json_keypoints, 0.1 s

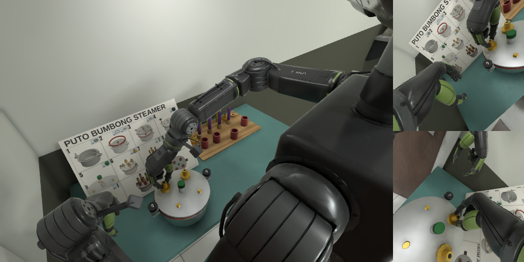R 404 193 940, 0 0 -100, 19 98 0, 2, tips 7 35 125, 20 59 125, 7 44 74, -10 41 66, -22 40 59. L 369 369 972, 0 0 -100, -93 36 0, 41, tips 15 -19 124, 23 -75 125, 6 -75 125, -10 -40 66, -22 -39 60. Base. Camera 11 356 1470, 61 -49 -62, -66 -75 -6
{"right": {"points": [404.5, 193.1, 1059.6, 401.9, 182.4, 939.6, 406.1, 203.8, 939.6], "thumb": [6.7, 34.8, 125.2], "index": [19.6, 58.8, 125.1], "middle": [6.7, 44.4, 74.2], "ring": [-9.9, 40.8, 65.9], "little": [-21.6, 39.5, 59.2]}, "left": {"points": [368.7, 369.0, 1091.9, 340.5, 380.0, 971.9, 397.1, 358.5, 971.9], "thumb": [15.1, -19.3, 124.0], "index": [23.4, -74.7, 125.3], "middle": [6.5, -75.0, 125.0], "ring": [-9.7, -40.0, 66.5], "little": [-21.5, -39.4, 60.0]}, "base": [0.0, 0.0, 0.000]}

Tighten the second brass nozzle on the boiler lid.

{"right": {"points": [404.5, 193.1, 1059.9, 401.8, 181.8, 939.9, 406.3, 204.4, 939.9], "thumb": [10.7, 32.8, 125.2], "index": [19.2, 61.8, 125.1], "middle": [6.7, 44.4, 73.3], "ring": [-9.9, 40.9, 65.1], "little": [-21.4, 39.5, 59.3]}, "left": {"points": [368.7, 368.7, 1092.0, 340.5, 379.8, 972.0, 397.3, 358.2, 972.0], "thumb": [15.2, -19.1, 124.1], "index": [23.4, -73.9, 124.8], "middle": [6.0, -75.0, 125.1], "ring": [-9.7, -40.5, 66.1], "little": [-21.4, -38.9, 59.7]}, "base": [0.0, 0.1, 0.000]}
